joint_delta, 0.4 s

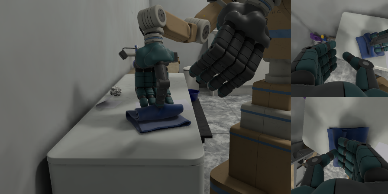R joints 67 4 45 23 -89 128, 751 -41 73, 18 26 -95, -34 -89 -31, 0, tips 0 -17 179, 43 5 183, 14 5 183, -14 5 183, -43 5 183. L joints 55 20 75 33 -87 74, 785 179 180, 52 -30 -80, -52 -86 -2, 19, tips 0 24 180, 43 -21 183, 14 -21 183, -14 -21 183, -43 -21 183. Torso joints 360. Camera 1286 561 292, -61 -75 -25, -77 64 -4

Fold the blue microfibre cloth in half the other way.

R499494481495522496500t500522489i500491496m500491496r500491496l500491496 Lt500500500i500500500m500500500r500500500l500500500
